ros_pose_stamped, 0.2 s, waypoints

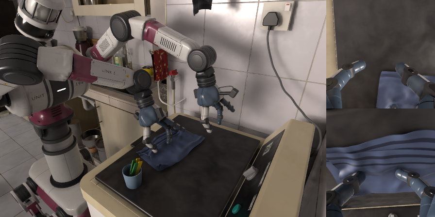R 622 103 18, 42 -3 -91, 6 100 0, 47, tips 0 -33 145, 23 101 130, 0 31 146, -23 101 131. L 752 236 76, 25 4 -97, -4 -100 -5, 47, tips 0 33 145, 23 -103 129, 0 -32 147, -23 -101 131. Camera 988 -352 459, -55 70 -46, 80 60 -3
right_pose: {position: {x: 0.6220, y: 0.1029, z: 0.0176}, orientation: {x: 0.029, y: 0.976, z: -0.008, w: 0.216}}
right_gripper: {position: 0.0469}
right_thumb: {thumb_x: 0.0000, thumb_y: -0.0335, thumb_z: 0.1445}
right_index: {index_x: 0.0230, index_y: 0.1012, index_z: 0.1305}
right_middle: {middle_x: 0.0000, middle_y: 0.0312, middle_z: 0.1461}
right_ring: {ring_x: -0.0230, ring_y: 0.1012, ring_z: 0.1305}
left_pose: {position: {x: 0.7522, y: 0.2363, z: 0.0764}, orientation: {x: -0.992, y: 0.024, z: -0.123, w: 0.022}}
left_gripper: {position: 0.0473}
left_thumb: {thumb_x: 0.0000, thumb_y: 0.0333, thumb_z: 0.1449}
left_index: {index_x: 0.0230, index_y: -0.1029, index_z: 0.1288}
left_middle: {middle_x: 0.0000, middle_y: -0.0317, middle_z: 0.1468}
left_ring: {ring_x: -0.0230, ring_y: -0.1010, ring_z: 0.1307}

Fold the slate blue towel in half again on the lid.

right_pose: {position: {x: 0.6192, y: 0.1031, z: 0.0054}, orientation: {x: 0.028, y: 0.978, z: -0.007, w: 0.207}}
right_gripper: {position: 0.0512}
right_thumb: {thumb_x: 0.0000, thumb_y: -0.0355, thumb_z: 0.1455}
right_index: {index_x: 0.0230, index_y: 0.1024, index_z: 0.1295}
right_middle: {middle_x: 0.0000, middle_y: 0.0333, middle_z: 0.1469}
right_ring: {ring_x: -0.0230, ring_y: 0.1035, ring_z: 0.1290}
left_pose: {position: {x: 0.7529, y: 0.2367, z: 0.0762}, orientation: {x: -0.992, y: 0.024, z: -0.123, w: 0.021}}
left_thumb: {thumb_x: 0.0000, thumb_y: 0.0331, thumb_z: 0.1449}
left_index: {index_x: 0.0230, index_y: -0.1028, index_z: 0.1289}
left_middle: {middle_x: 0.0000, middle_y: -0.0311, middle_z: 0.1467}
left_ring: {ring_x: -0.0230, ring_y: -0.1032, ring_z: 0.1285}
